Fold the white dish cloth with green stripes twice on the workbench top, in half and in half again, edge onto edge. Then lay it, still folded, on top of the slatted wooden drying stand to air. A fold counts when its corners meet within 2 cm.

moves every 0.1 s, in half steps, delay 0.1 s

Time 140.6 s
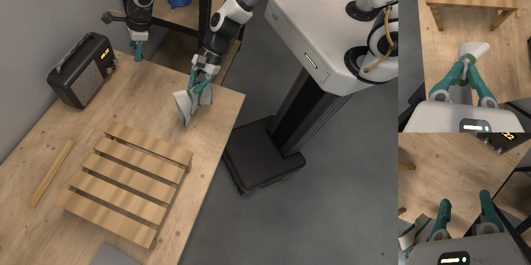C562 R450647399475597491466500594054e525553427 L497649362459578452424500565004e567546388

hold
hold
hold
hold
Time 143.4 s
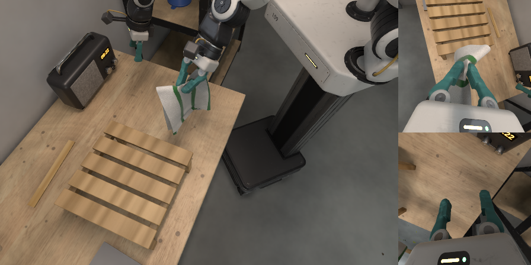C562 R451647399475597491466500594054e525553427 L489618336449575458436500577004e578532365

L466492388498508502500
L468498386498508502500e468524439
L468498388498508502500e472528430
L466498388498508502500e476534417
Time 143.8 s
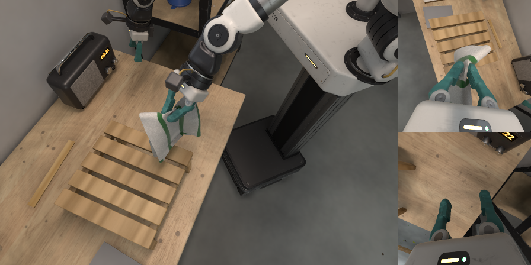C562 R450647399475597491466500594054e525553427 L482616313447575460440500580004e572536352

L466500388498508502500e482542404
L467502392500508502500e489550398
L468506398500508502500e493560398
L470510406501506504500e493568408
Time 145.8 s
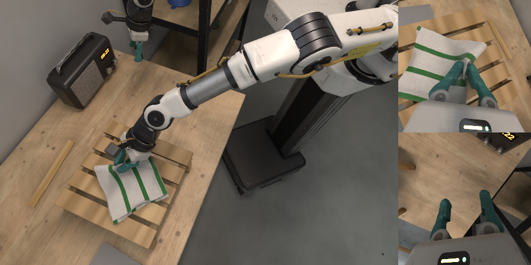C562 R450647399475597491466500594054e525553427 L449653304442573464448500585004e549582339

L494518520500500502540
L498506513500500502540
L503502506500500500540
L504498501500500500540
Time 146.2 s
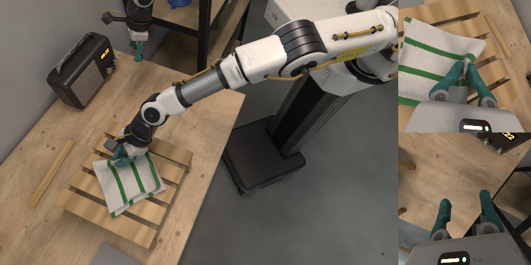C562 R450647399475597491466500594054e525553427 L447657308442573464447500585004e548586341

L504498501500500500540
L504496501500500500526
hold
hold
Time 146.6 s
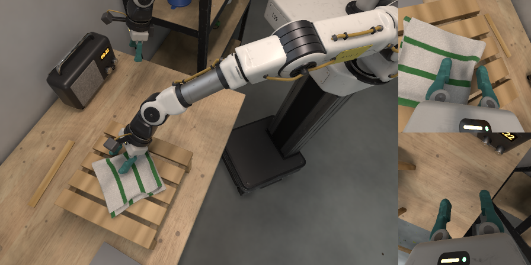C562 R450647399475597491466500594054e525553427 L447657308442573464447500585047e548586341

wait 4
L506496501
L507496503
hold
hold
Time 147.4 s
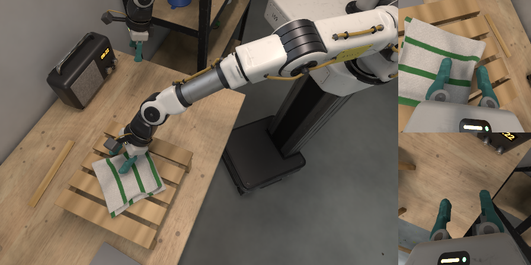C562 R450647399475597491466500594054e525553427 L447656308442573464448500585047e548585341

hold
L509486502
L516470507
L523446514
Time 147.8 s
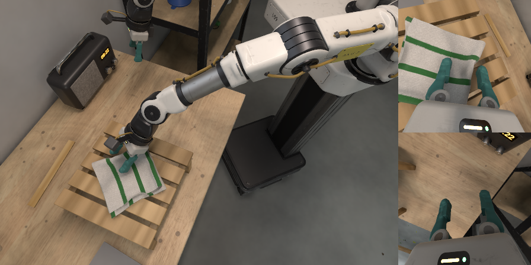C562 R450647399475597491466500594054e525553427 L448654309442573464447500585047e548581341

L534434520
L548430527
L560434535
L569442542500500500500e535408546
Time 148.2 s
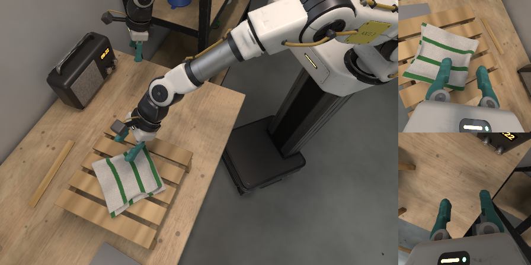C562 R451647399476597491466500594054e525553427 L456641314442573464448500585047e553561345

L574450545e539416556
L576456545e541428553
L571458541e543438545
L555468532e534456530
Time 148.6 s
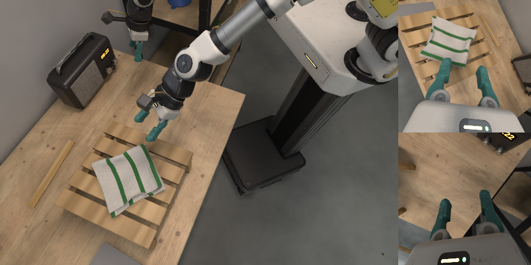C562 R451647399476597491466500594054e525553427 L470631322441573464448500585047e561545356

L539480521e523474516
L520492510e511490504
Le502498500
hold
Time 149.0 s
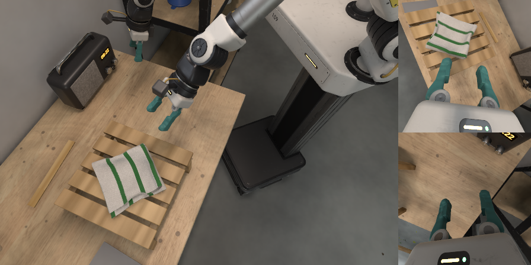C562 R451647399475597491466500594054e525553427 L475629325442573464448500585047e565542359

hold
L504498501
L502506491502502498492
L499518472503502493500
L495536444506504489483
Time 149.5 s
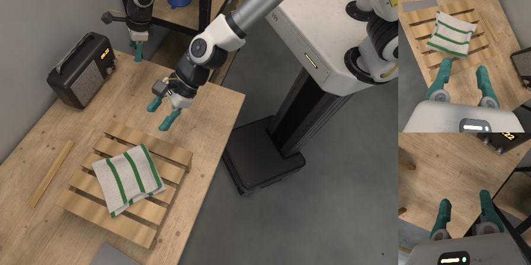C562 R451647399475597491466500594054e525553427 L475630324442574465448500586047e564543355

L491554422509506482500
L491562408512506479500
L490564404513506481500
L494562416511506486500
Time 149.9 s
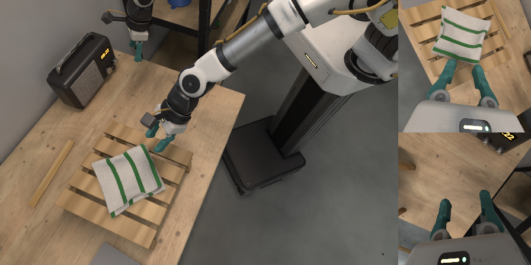C562 R450647399475597491466500594054e525553427 L472641309452583472451501587030e562555332

L498560437507504493500
R503498504 L503552461504502497500
L504546481e490540490
L507536493500500500495e488526502
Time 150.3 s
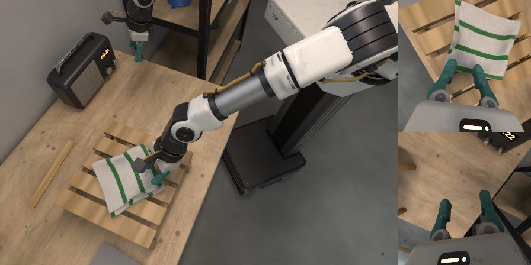C562 R451647399475597491466500594054e525553427 L472653297456587477453500588030e560567324

L506524501e489518504
L505514503498500500493
hold
hold
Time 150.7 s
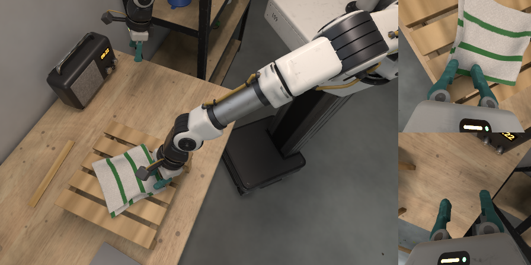C562 R450647399475597491466500594054e525553427 L472658296456586476453500588023e559569325

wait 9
L502500502
hold
hold
hold
L502490502
L502478502
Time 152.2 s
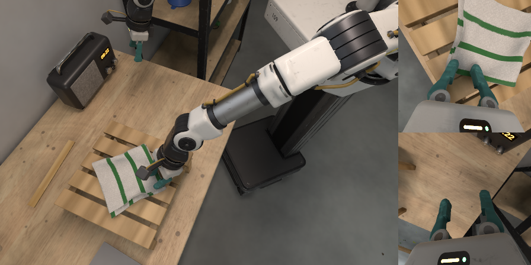C562 R450647399475597491466500594054e525553427 L472658296456586476453500588023e559569325

L509460506
L521444512
L537430523500500500503
L551424533
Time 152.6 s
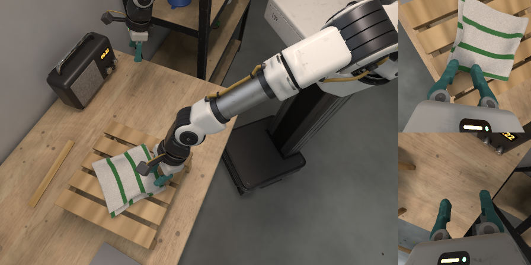C562 R450647399475597491466500594054e525553427 L475649298456586476453500588023e564559326

L560424537
L560430537
L547446532
L531464523
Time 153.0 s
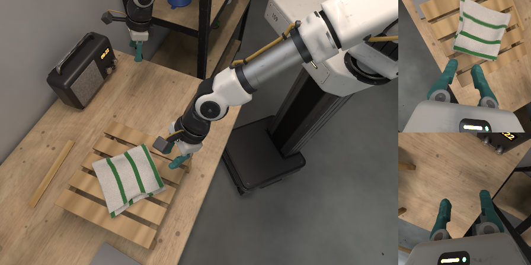C562 R451647399475597491466500594054e525553427 L486635305455586476453500588026e573544331

L516482511
hold
hold
hold
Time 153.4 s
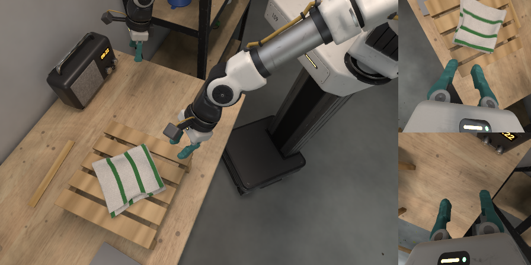C562 R450647399475597491466500594054e525553427 L488632307456586476453500588026e575542331

hold
hold
hold
hold
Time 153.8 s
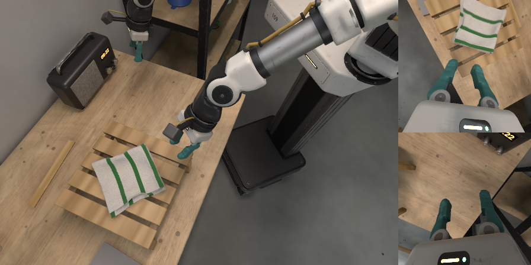C562 R451647399475597491466500594054e525553427 L488632307456586476453500588026e575542331

hold
hold
hold
hold
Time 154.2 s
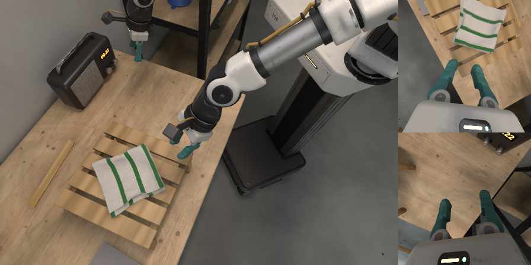C562 R450647399475597491466500594054e525553427 L488632307456586476453500588026e575542331

done
